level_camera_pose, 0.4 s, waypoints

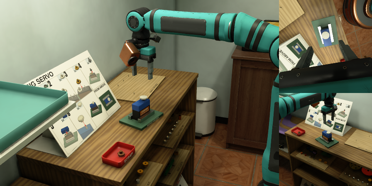R -9 486 1232, 0 100 0, 79 0 -61, 70. Camera 688, -2 42 91, 100 4 0
R498622558500600500579500439070

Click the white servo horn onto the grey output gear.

done
